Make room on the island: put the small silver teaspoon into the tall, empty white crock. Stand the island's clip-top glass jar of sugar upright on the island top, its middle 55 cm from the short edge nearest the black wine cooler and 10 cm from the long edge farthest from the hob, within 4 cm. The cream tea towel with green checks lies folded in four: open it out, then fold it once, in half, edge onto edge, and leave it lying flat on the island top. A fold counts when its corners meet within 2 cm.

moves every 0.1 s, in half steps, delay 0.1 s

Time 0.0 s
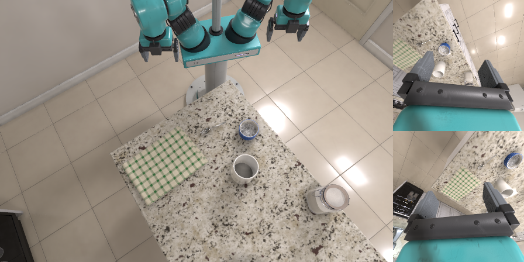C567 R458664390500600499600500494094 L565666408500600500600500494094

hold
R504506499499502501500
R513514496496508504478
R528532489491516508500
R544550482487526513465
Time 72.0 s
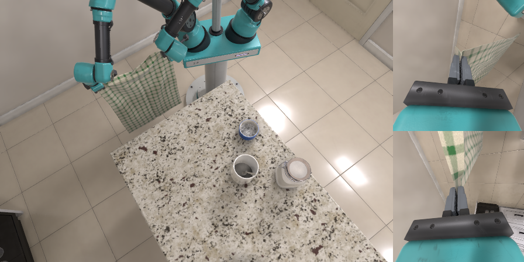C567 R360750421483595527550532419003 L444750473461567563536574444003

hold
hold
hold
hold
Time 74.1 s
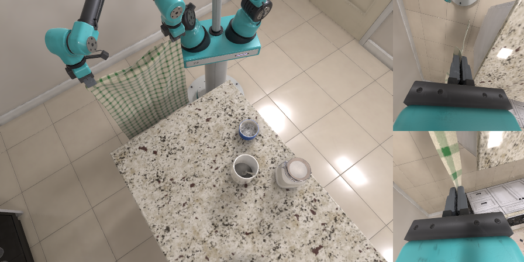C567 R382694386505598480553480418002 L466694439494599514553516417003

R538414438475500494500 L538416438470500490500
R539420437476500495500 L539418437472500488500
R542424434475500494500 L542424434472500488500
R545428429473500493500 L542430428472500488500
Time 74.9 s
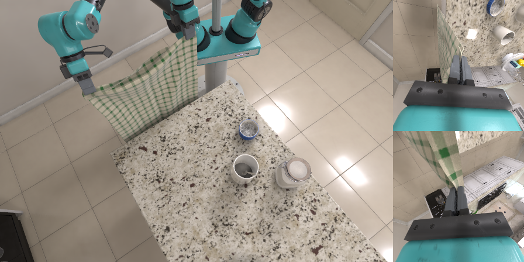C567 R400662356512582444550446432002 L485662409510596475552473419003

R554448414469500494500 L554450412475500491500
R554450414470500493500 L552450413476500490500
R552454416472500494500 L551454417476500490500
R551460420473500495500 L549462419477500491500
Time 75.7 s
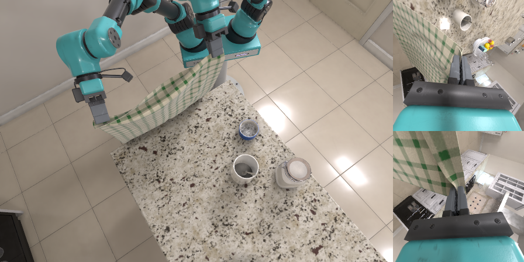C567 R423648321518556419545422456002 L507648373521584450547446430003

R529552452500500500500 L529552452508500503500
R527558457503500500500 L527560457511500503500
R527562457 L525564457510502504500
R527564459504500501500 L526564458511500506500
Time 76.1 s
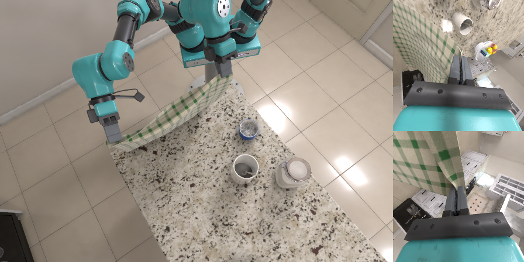C567 R429660310518557420545423455002 L513661363518588455548452427003

R525566462504500501500 L526564461511500506500
R525568462504500501500 L522568462510500504500
R522566465504500501500 L522566465510500504500
R520568466506500500500 L520570466511500503500
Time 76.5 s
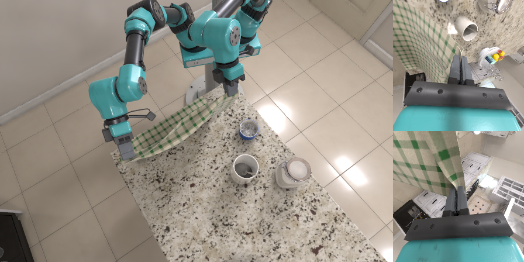C567 R434675302517560422546425452002 L519675355515592463550460423003

R520568469506500500500 L520568469510500504500
R519568471504500501500 L519566471510500504500
R516556476504500501500 L516556476508500503500
R512546480504500501500 L513546479506500503500
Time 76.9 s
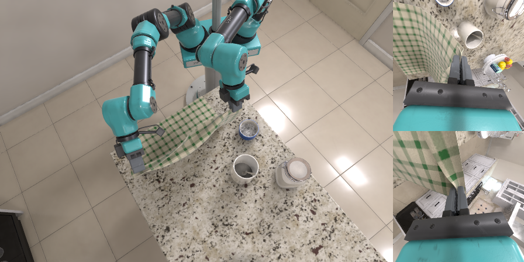C567 R438688297517563424546427450002 L522688349513594469551467421003

R509530486 L510532487504500501500
R504520490 L506520492
R501508496 L500508497501500501500
L500502500
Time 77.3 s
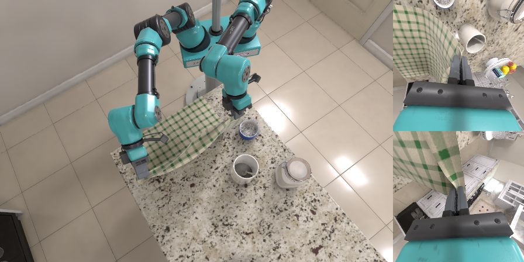C567 R440694294517564425547428449002 L524694347512595471552470420003

hold
hold
hold
hold
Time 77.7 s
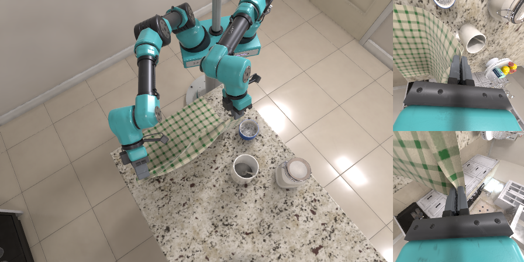C567 R440694294517564425547428449002 L524694347511595472552470420003

hold
hold
hold
hold
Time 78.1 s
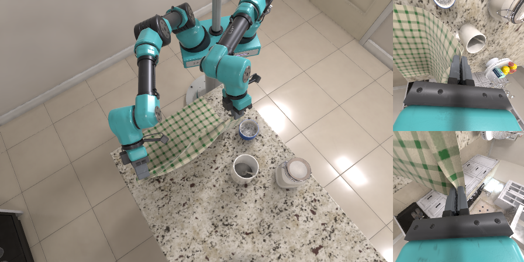C567 R440694294517564425547428449002 L524694347511595472552470420003

hold
hold
hold
hold
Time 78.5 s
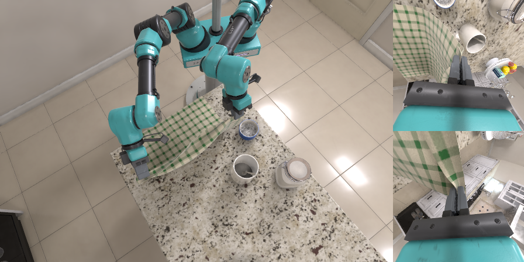C567 R440694294517564425547428449002 L524694347511595472552470420003

hold
hold
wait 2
R496504507504500501500 L494502506504500501500
R490508515510502502500 L488506514508500503500
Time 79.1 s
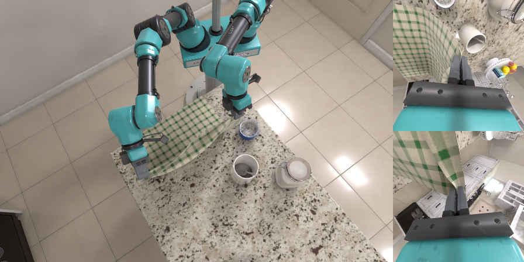C567 R439694294516565426547429448002 L524694347511596473552471419003

R481512529517502503500 L481512529515500504500
R473518543524500505500 L474518542521500507500
R462524553531500506500 L465524553523500509500
R457528562535500508500 L460528562523500509500
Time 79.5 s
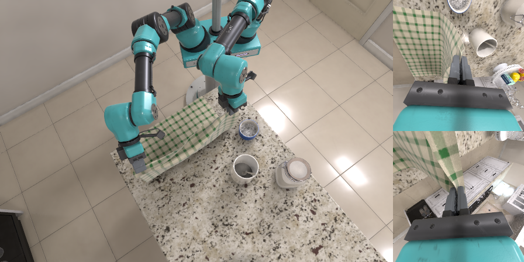C567 R434698303514577438548440436002 L518698356506599486553484416003

R457532567537500509500 L457530567518500507500
R455532569537500509500 L455532569514500506500
R455536566535500508500 L459536567511500506500
R455542566534500506500 L458538566510500504500
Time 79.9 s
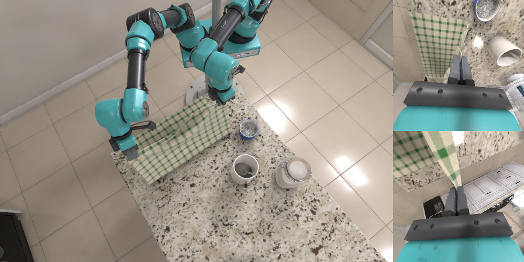C567 R424705317509591460551462423002 L508706370502600497553496415003

R460546562530500507500 L460544562507500502500
R462552559527500507500 L462552559504500501500
R465558556524500505500 L465556556
R465560553521500502500 L468558553
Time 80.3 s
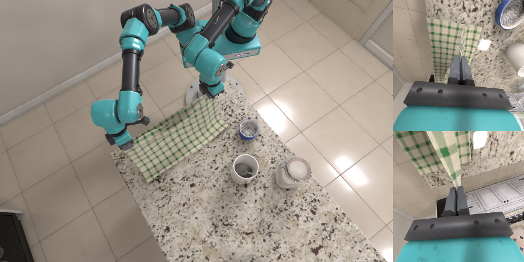C567 R417715329505597477553478418002 L501715382500600500553500415003

R464560552520500503500 L467560552
R468560550518500505500 L468560550
R468558548514500503500 L470558549
R470556546513500502500 L472554546
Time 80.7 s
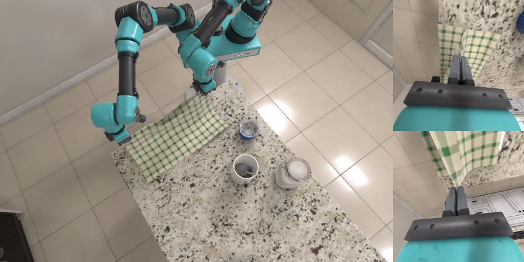C567 R409728340503600491553491416002 L494728393500600500553500415003

R471552545510500502500 L473552543
R474552542508500503500 L473552541
R475550541506500503500 L475550541
R477550539504500501500 L475550541
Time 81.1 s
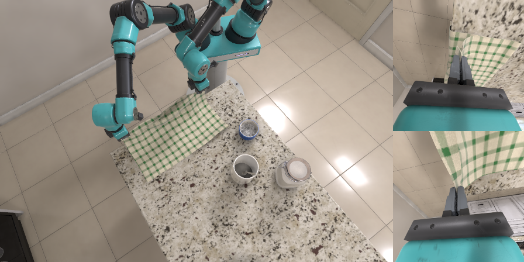C567 R403740349501600497553497415002 L488740402500600500553500415003

R477548536504500501500 L475548538
R478546532504500501500 L481548532
R483542528 L484544527
R486540522 L486540522
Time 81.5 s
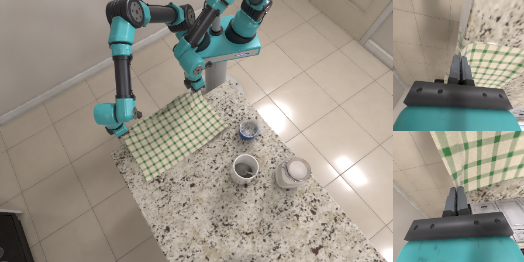C567 R398750357500600500553500415002 L483750410500600500553500415003

R488538520 L488538520
R488536520 L490538518
R487538518 L488538520
R488538517 L490536518
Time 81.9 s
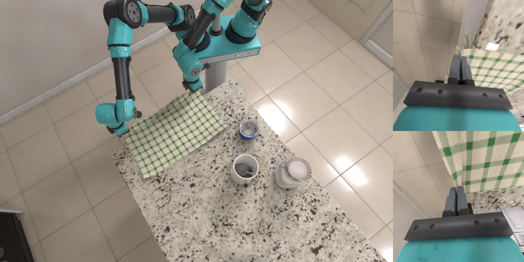C567 R396759361500600500553500415002 L480759414500600500553500415003

R491534517501500501500 L490534515
R491528514 L491528514
R494520508 L494520511
R497512506 L496512507
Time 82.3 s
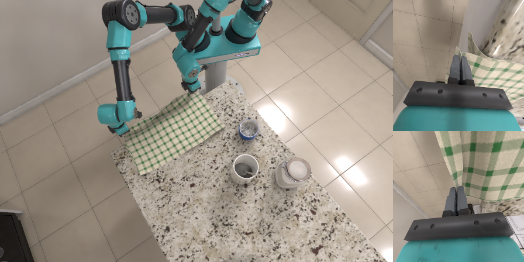C567 R394766365499600501553501415002 L478765418500600500553500415003

R500506503 L499506501
L500502500
hold
hold
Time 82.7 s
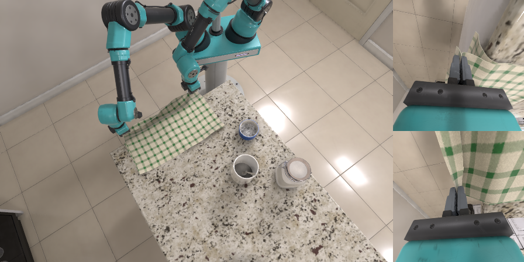C567 R393767365499600501553501415002 L478767418500600500553500415003

hold
hold
hold
hold
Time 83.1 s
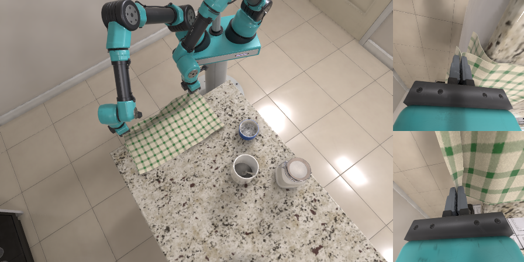C567 R394767365499600501553501415002 L478767418500600500553500415003

hold
hold
hold
hold
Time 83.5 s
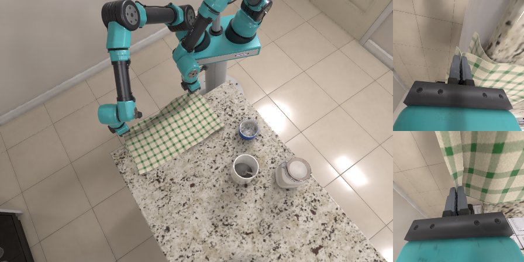C567 R394767365499600501553501415002 L478767418500600500553500415003

hold
hold
hold
hold
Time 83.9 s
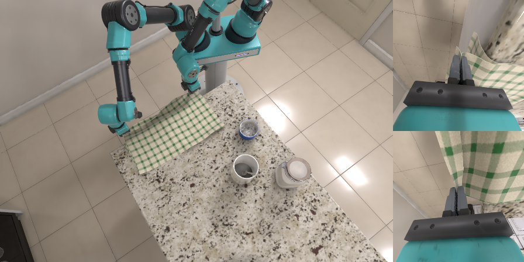C567 R394767365499600501553501415002 L478767418500600500553500415003

hold
hold
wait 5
L500498500
R501492496 L503490494
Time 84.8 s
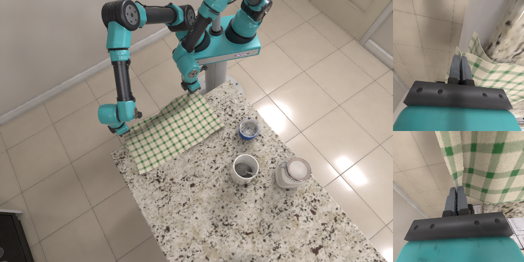C567 R394767365499600501553501415002 L478767418500600500553500415003

R506480489499500499500 L506480489
R514460480496500499500 L513462482
R520442472496500499500 L517444472
R523426464496500499500 L523426464
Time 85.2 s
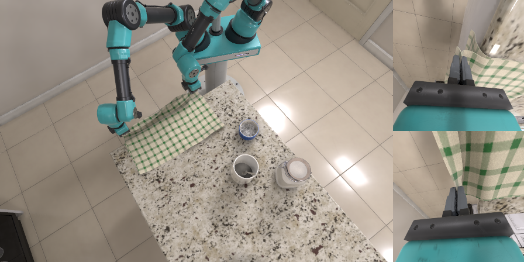C567 R395762363500600499553499415002 L479762416500600500553500415003

R525420459494500497500 L526420458
R527414457493500496500 L529414458
R527414457490500496500 L527414457499500499500
R529410458486500497500 L526410458494500497500
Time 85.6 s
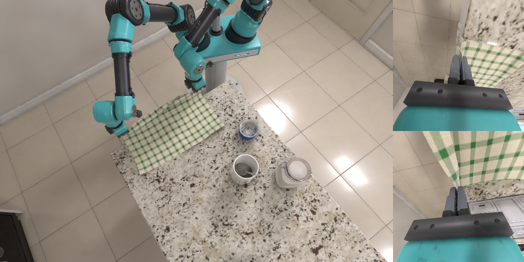C567 R401743353502600494553494415002 L486743406500600500553500415003

R529408458482500495500 L526408458492500497500
R527408459477500494500 L526406458490500496500
R526404458473500495500 L527402457489500494500
R526402458473500495500 L527402459487500496500
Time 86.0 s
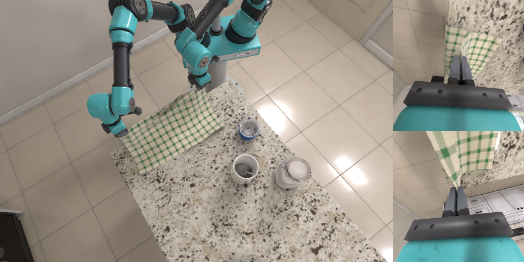C567 R407725345505598482553482417002 L491725398502600495553494415003

R529404458472500494500 L527404459486500494500
R527402459472500494500 L525402459486500494500
R526402461472500494500 L525404459486500494500
R526402461472500494500 L525404459485500493500
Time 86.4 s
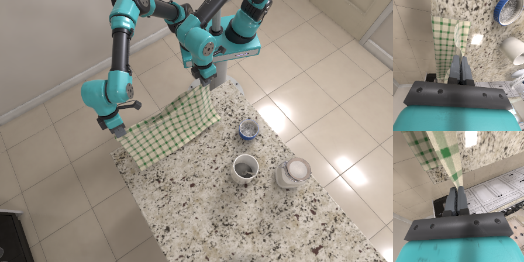C567 R413701335509591460551461424002 L497701388507598484553483417003

R523402464469500494500 L523404464482500493500
R520404466466500494500 L519404468477500491500
R519404471465500492500 L517404472473500490500
R516404473463500491500 L515404472469500488500
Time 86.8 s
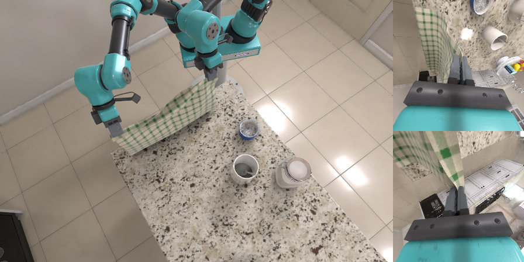C567 R418680328513579440549442435002 L503680381512594470551468420003

R517402475462500492500 L515402475468500487500
R517402475462500492500 L515404475468500487500
R516402476463500491500 L515404475468500487500
R516404476463500491500 L515404475468500487500
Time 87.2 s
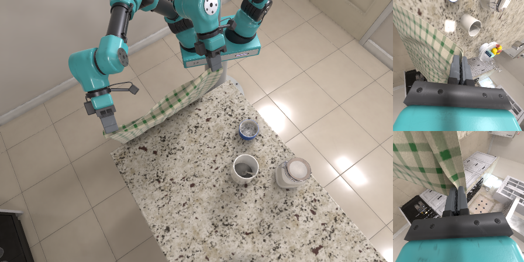C567 R421661323517561423546426451002 L506661376520585452548448429003

R516412473465500492500 L515410475469502488500
R517438472472500494500 L516436471477502491500
R520466469482500495500 L519468468486500494500
R523504464 L522508462499500499500
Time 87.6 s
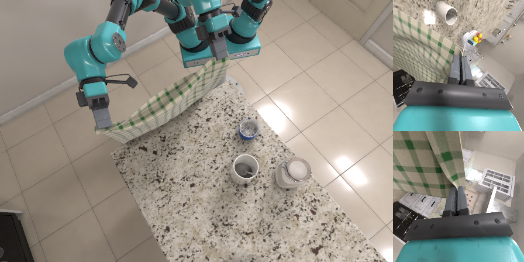C567 R425643317520540410541414471002 L509643370526572435542431441003

R526534461500500500500 L525536459508500503500
R525556457506500503500 L526554455514500506500
R527560457508500503500 L527560457515500507500
R527566457510500502500 L525566457518500507500
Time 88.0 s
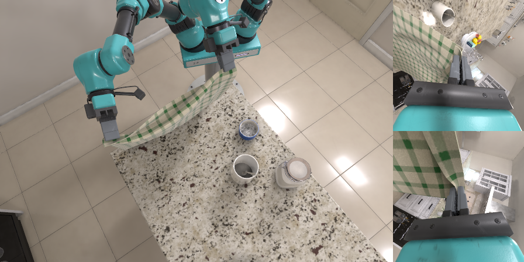C567 R430648309520539410541413472002 L514648362525575438543434438003

R526564461510500502500 L526564461517500506500
R523568461508500503500 L523566461515500507500
R523568464508500503500 L523566464514500506500
R522570465510500502500 L520570466513500504500
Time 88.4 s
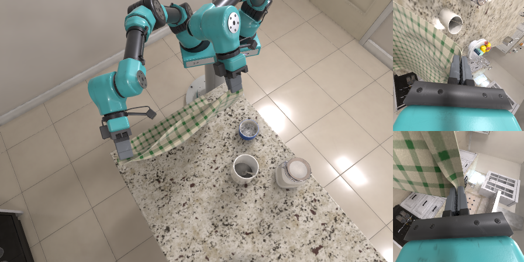C567 R436664299519546413543417465002 L520664352520584449547446430003

R520570466508500500500 L522574468513500504500
R517572469507502502500 L520570469511500506500
R519572471508502503500 L519570471511500506500
R516566476511500503500 L514566478514500506500
